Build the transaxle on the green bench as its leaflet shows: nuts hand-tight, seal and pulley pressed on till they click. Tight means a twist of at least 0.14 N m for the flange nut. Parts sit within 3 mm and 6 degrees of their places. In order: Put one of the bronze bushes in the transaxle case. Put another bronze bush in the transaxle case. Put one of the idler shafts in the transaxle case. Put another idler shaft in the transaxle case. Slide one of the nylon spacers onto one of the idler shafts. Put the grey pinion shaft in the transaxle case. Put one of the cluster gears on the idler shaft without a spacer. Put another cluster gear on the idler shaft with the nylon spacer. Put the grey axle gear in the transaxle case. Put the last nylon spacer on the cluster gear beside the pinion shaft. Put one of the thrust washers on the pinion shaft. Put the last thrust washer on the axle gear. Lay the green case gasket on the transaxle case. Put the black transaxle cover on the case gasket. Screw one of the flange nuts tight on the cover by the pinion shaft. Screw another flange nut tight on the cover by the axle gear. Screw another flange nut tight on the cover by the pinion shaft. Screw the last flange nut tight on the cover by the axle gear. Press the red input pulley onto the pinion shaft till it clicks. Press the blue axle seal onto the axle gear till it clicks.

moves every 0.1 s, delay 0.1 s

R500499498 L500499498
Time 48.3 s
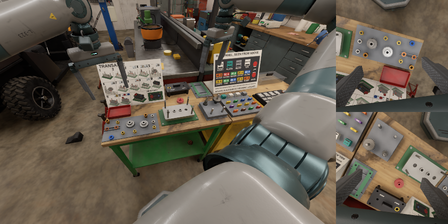C547 R557569396500600500419500441128e617505335 L440573348500600500419500441128e389525283 E464547

E511509
E536530
E567556
E589575
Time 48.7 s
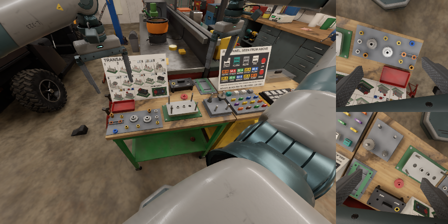C550 R569568392500600500415500447128e624504327 L449572353500600500415500447128e393524292 E468550

E592577
E570559
hold
hold
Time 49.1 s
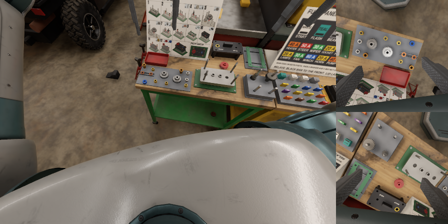C567 R620563364500600500402500479128e649500284 L493567368500600500402500479128e420519330 E488567

hold
hold
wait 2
L495499499
L477500500e482491494
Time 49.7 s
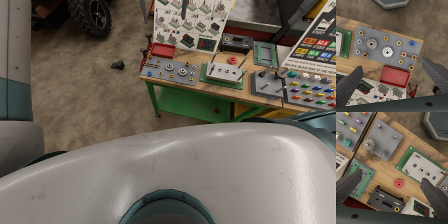C569 R624563360500600500401500483128e651499279 L498567369500600500401500483128e423519333 E490569

L456500501
L439499502
L432499501e446501485
L429499502
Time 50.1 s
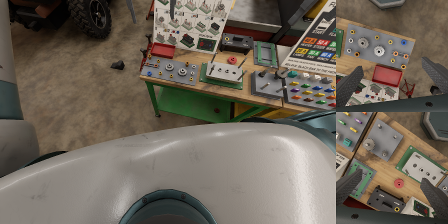C569 R624563360500600500401500483128e651499279 L485567370500600500401500483128e413517331 E490569

L430499502e449492477
L430499501
L431498500
L431497501e456501476
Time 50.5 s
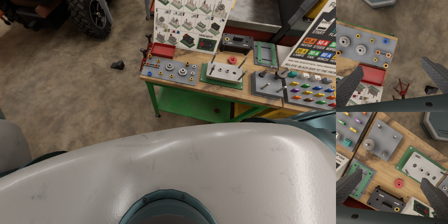C569 R624563360500600500401500483128e651499279 L462567371500600500401500483128e396515324 E490569

L430498503
L429500504
L429501503
L430501502
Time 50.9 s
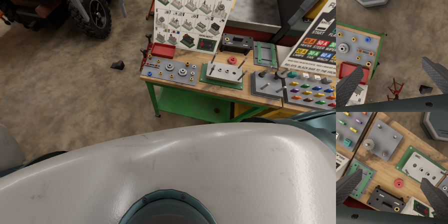C569 R624563360500600500401500483128e651499279 L440567372500600500401500483128e381517316 E490569

L432499500
L432499501e472505477
L435499502
L452500502
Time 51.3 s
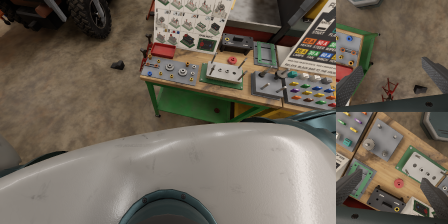C569 R625563360500600500401500483128e652499279 L418567373500600500401500483128e370520308 E490569

hold
L491500499
R500499499
hold
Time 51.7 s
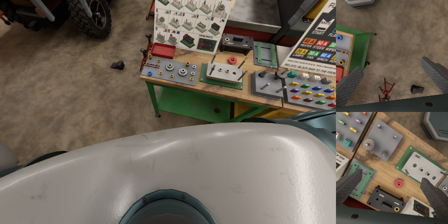C569 R625563360500600500401500483128e652500279 L409567374500600500401500483128e366520304 E490569

hold
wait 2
L499498498
hold
hold
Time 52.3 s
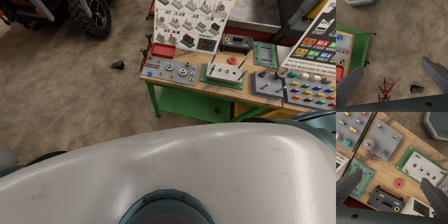C569 R625563360500600500401500483128e652499279 L409567374500600500401500483128e366520304 E490569

L499499498
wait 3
R500499498
R501500497
R503500496
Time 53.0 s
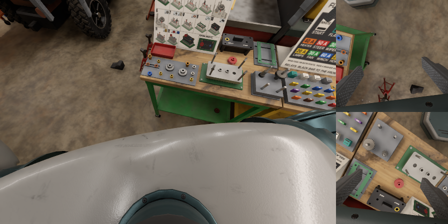C569 R625563360500600500401500483128e652499279 L409567374500600500401500483128e366520303 E490569

R504501494
R506502493500500501500e503504495
R507504491
R508505490500499501500e505506492
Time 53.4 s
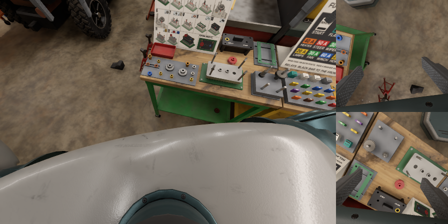C569 R626564359499600500401499483128e653501278 L409567374500600500401500483128e366520303 E490569

R509507489500499501500
R509508488500498502500e507510491
R509510488
R509511487500498503500e507513490
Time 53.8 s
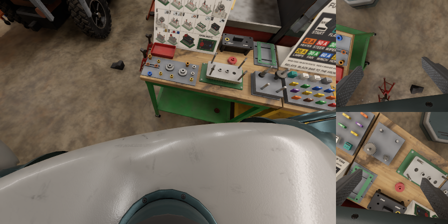C569 R629567356497600500402497482128e655504274 L409567374500600500401500483128e366520303 E490569

R508513487500498503500
R507515486500497503500
R505517487500496503500
R504518487499496503500
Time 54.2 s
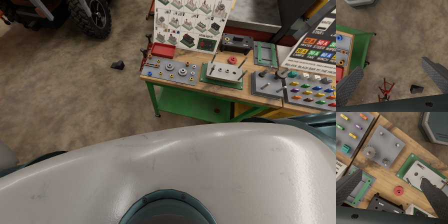C569 R632572351493600500403493478128e659512269 L409567374500600500401500483128e366520303 E490569

R502520488499495504500
R499521489499494504500e508524495
R496522490500493504500e508528497
R493522492500492504500e507531500
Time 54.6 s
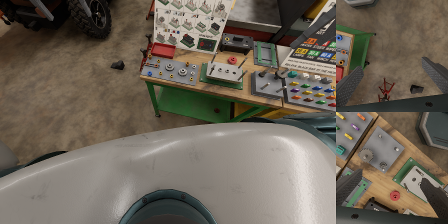C569 R633578349489599499404489473128e661517267 L409567374500600500401500483128e366520303 E490569

R490523493500491504500e506532503
R487523495500491504500e506533505
R484522497500490504500e505533508
R480521499500489504500e503533512
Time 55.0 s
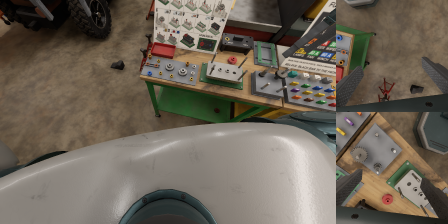C569 R630586347485599498408485464128e663526266 L409567374500600500401500483128e366520303 E490569

R478521501501487504500e501532516
R476519502501487503500
R474517504501486503500e500529519
R472515505501485502500
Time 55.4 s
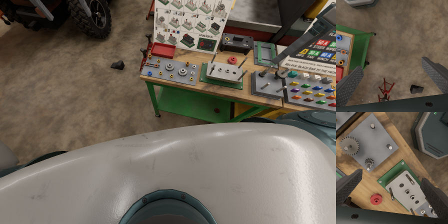C569 R623592348481598496414481452128e664535269 L409567374500600500401500483128e366520303 E490569

R471513506502485502500
R471510507502485501500
R470508507502484501500e494517525 Le502501502
R470506508503484500500
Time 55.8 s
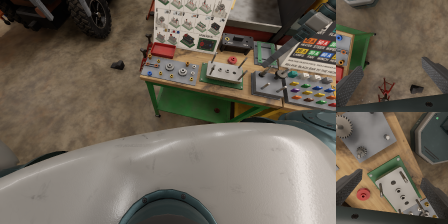C569 R614597350480598495424481438128e663542276 L409567374500600500401500483128e366520303 E490569

R470504509503483499500e492510528 Le501501501
R470503510503483498500
R472500510503484498500e490505530
R473497509503484497500e490500529 Le502499502
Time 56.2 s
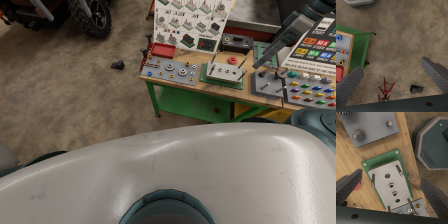C569 R605599353482598494436483425128e661547284 L409567374500600500401500483128e366520303 E490569

R475496508503485497500
R478495507503485497500e490496525 Le502501502
R479494507503486496500
R482493507503487496500e490492522 Le502500502
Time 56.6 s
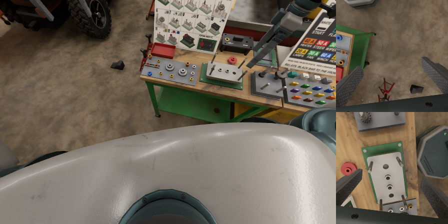C569 R597598356486599494450488414128e658547292 L409567374500600500401500483128e366520303 E490569

R483493506504488496500
R485492506503489496500e490490518
R487492505503490496500
R489492504503491496500e491489516 Le501500501
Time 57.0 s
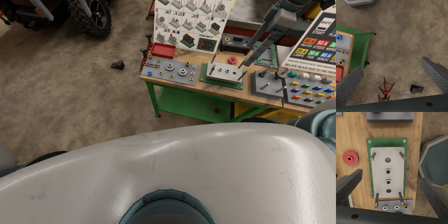C569 R592596358491600496462493408128e655545298 L409567374500600500401500483128e366520303 E490569

R490493504503492496500
R492493503502493496500e493489512
R493493503502494496500
R494493502502494497500
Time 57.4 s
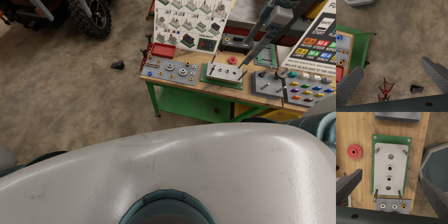C569 R589594360496600498470497405128e653541302 L409567374500600500401500483128e366520303 E490569

R496494501502495497500
R497495500e496494506
R498497500501498498500
R498498500
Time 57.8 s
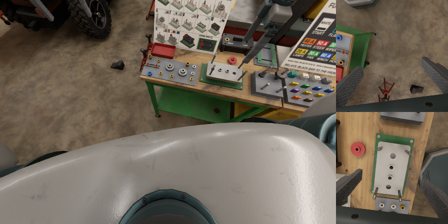C569 R588593361499600500475500403128e651540305 L409567374500600500401500483128e366520303 E490569

hold
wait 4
R499498498
R499497498
hold
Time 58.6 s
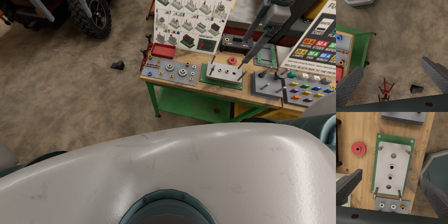C569 R588593361500600500476500403128e651539305 L409568374500600500401500483128e366520303 E490569

R499498498
hold
hold
hold
R482504505500500500460
